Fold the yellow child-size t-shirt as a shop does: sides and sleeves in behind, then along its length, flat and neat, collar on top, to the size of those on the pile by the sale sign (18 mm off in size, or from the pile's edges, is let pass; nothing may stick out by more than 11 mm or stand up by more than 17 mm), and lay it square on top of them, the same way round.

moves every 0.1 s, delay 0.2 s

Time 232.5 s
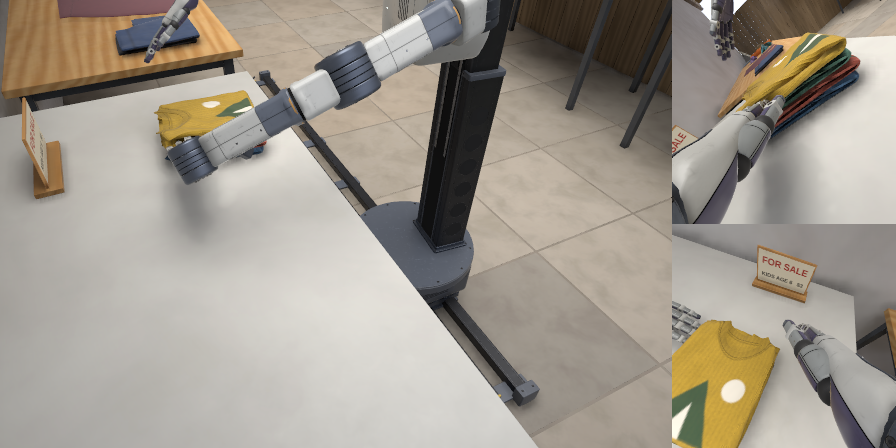C542 R408625543529592474407521469029t555604575i527643597m504653602r482645597l460623585e456553633 L422667468490596527533529410031t556396574i526356597m505345599r483355597l460377585e503597452

Lm500502504
Lm500500502r500501499
Li501502501m500502504
hold
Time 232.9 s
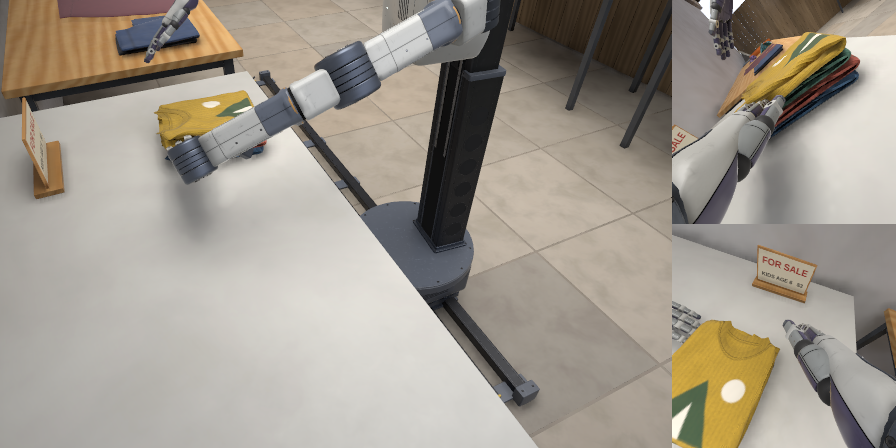C542 R408625543529592474407521469029t555604575i527643597m504653602r482645597l460623585e456553633 L422667468490596527533529410031t556396574i526356596m505345598r483355597l460377585e503597452

Lm500503504r500501502
Lr500502503
L500500500i500501501m499504504r500501502
L500497500r500499500
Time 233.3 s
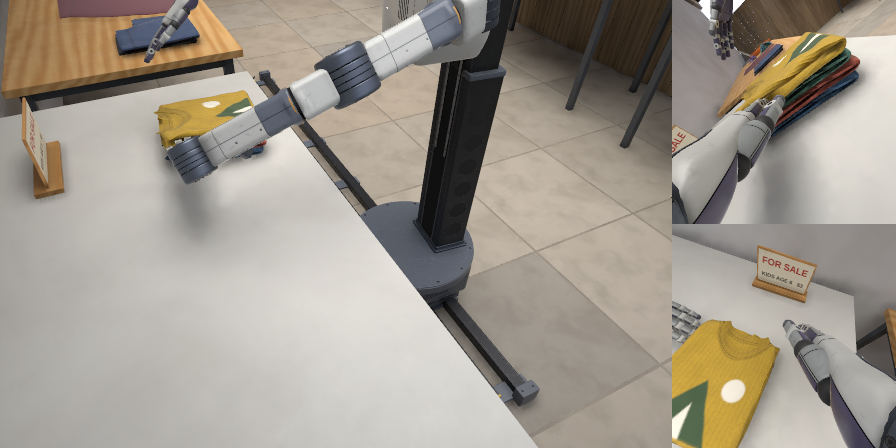C542 R408624543529592474407521469029t555604575i527643597m504653602r482645597l460623585e456553633 L422666468490596527533529410030t556396574i527357596m505345600r483356597l460377585e503597452

L500494500
L499493499i500499500m500503503
L499493499m500501502
L500495500m500499499
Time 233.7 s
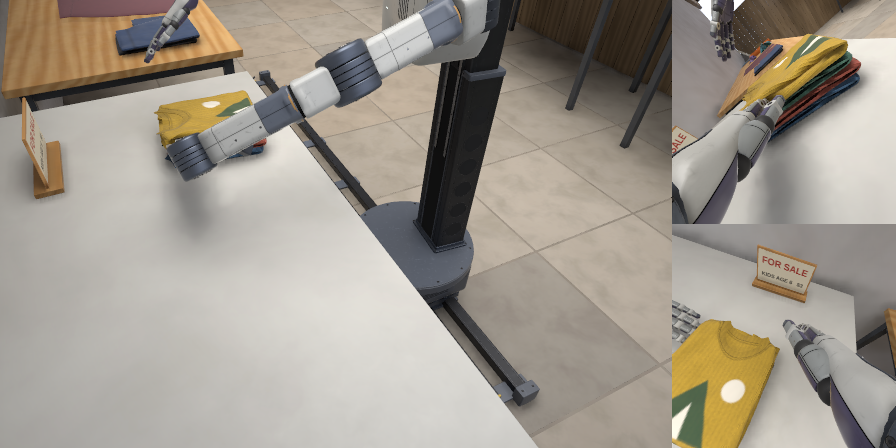C542 R408625543529592474407521469029t555604575i527643597m504653602r482645597l460623585e456553633 L422665468490596527533528410028t556396574i527358597m504348603r483355597l460377585e503596451

L501496499500499500500m500498498
L501498497500498500500
L501499495500498500500
L502499493500498500500
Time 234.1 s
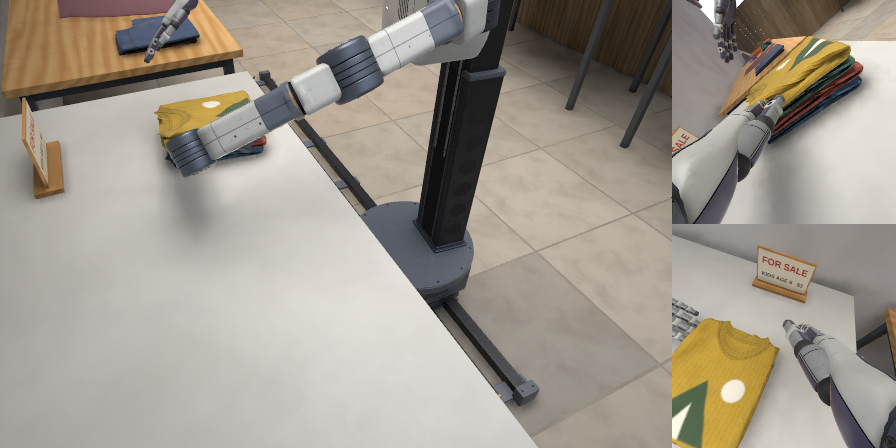C542 R408625543529592474407521469029t555604575i527643597m504653602r482645597l460623585e456553633 L422663467490596526534528410029t556396574i527357597m504347603r483355597l460377585e504594450

L502499492500497500500
L502499491500497500500
L503500492500498500500
L503500492500498500500
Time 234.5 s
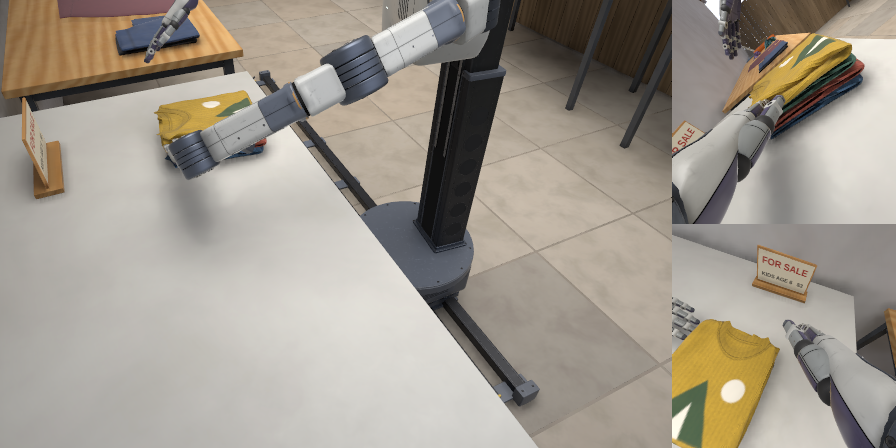C542 R408625543529592474407521469029t555604575i527643597m504653602r482645597l460623585e456553633 L423663464489596526538528412030t556396574i527357597m504347602r483355597l460377585e506593447

L503500493500497500500
L503500493500497500500
L503500493500498500500
L503500493500497500500
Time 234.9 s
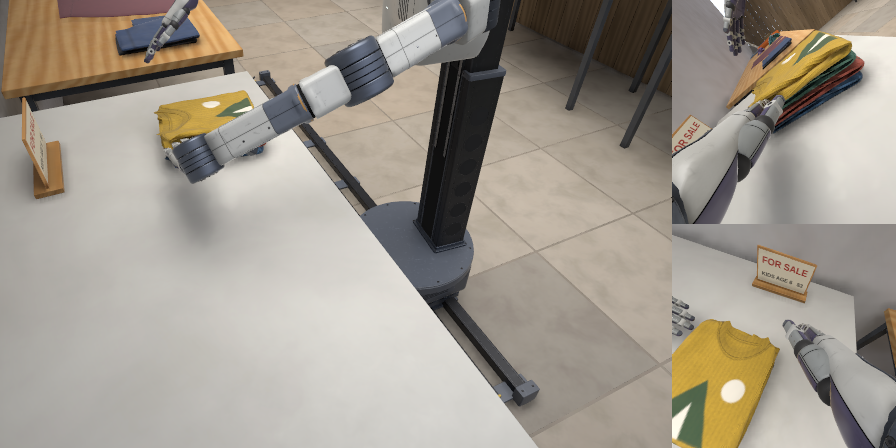C542 R408625543529592474407521469029t555604575i527643597m504653602r482645597l460623585e456553633 L425662461488596525541528413030t556396574i527357597m504347602r483355597l460377585e509592445

L504498493500497500500
L506496493500496500500
L507493494500496500500
L507491495500496500500
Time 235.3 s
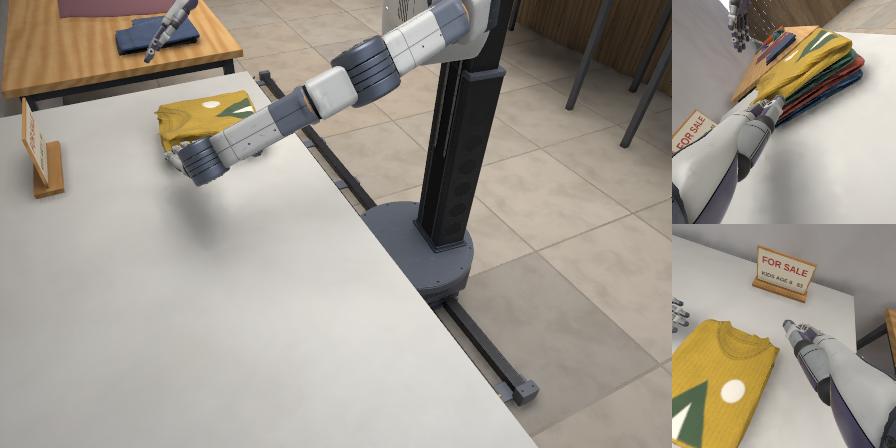C542 R408625543529592474407521469029t555604575i527643597m504653602r482645597l460623585e456553633 L426662458487596525545528415030t556396574i527357597m504347602r483355597l460377585e512590441

L506493496500497500500
hold
hold
hold
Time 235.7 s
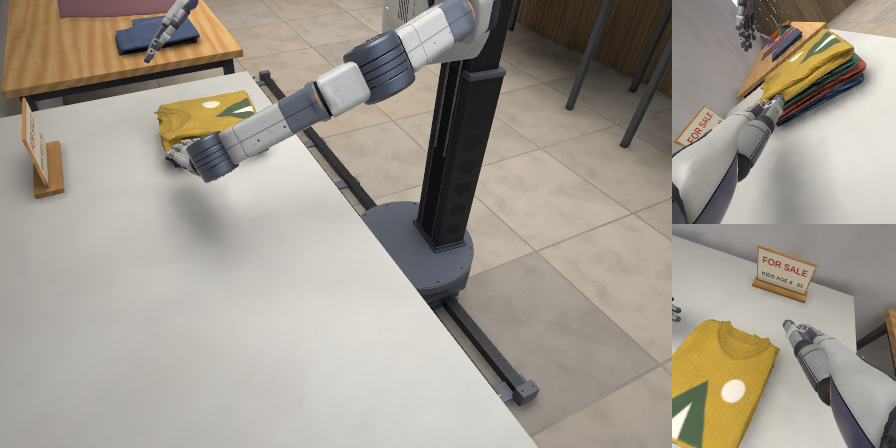C542 R408624543529592474407521469029t555604575i527643597m504653602r482645597l460623585e456553633 L428659456486596524549528417030t556396574i527357597m504347602r483355597l460377585e516587438

L501495501498498499500
L502489503497496498500
L504484504496494497500
L505484505495493496500e513478492
